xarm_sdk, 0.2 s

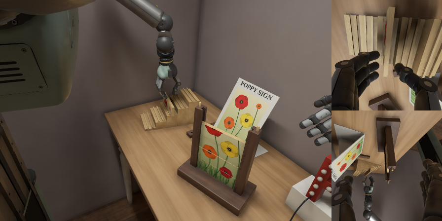R 627 -112 1130, -38 48 -79, -78 -62 0, 126, tips 0 -75 145, 23 74 147, 0 74 147, -23 74 147. L 448 468 930, 8 -1 -100, 100 -2 8, 28, tips 0 24 145, 23 -22 147, 0 -22 147, -23 -22 147. Base. Camera 173 -411 1399, 24 82 -53, 96 -28 0
right.set_servo_cartesian([626.5, -111.8, 1130.1, 179.9, 38.0, -51.8])
right.set_gripper_position(850)
right.move_thumb(0.0, -75.3, 145.1)
right.move_index(23.0, 73.6, 146.7)
right.move_middle(0.0, 73.6, 146.7)
right.move_ring(-23.0, 73.6, 146.7)
left.set_servo_cartesian([448.2, 468.3, 930.1, 175.4, 0.3, 89.0])
left.set_gripper_position(190)
left.move_thumb(0.0, 23.8, 145.3)
left.move_index(23.0, -22.0, 146.7)
left.move_middle(0.0, -22.1, 147.0)
left.move_ring(-23.0, -22.2, 147.2)
base.move(0.0, 0.0, 0.0)

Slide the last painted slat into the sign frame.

right.set_servo_cartesian([626.4, -111.8, 1130.1, 179.9, 38.0, -51.8])
left.set_servo_cartesian([448.1, 471.7, 915.7, 175.2, 0.2, 89.0])
left.set_gripper_position(194)
left.move_thumb(0.0, 24.8, 145.2)
left.move_index(23.0, -23.0, 146.9)
left.move_middle(0.0, -22.2, 147.0)
left.move_ring(-23.0, -22.3, 147.1)
base.move(0.0, -0.2, 0.0)
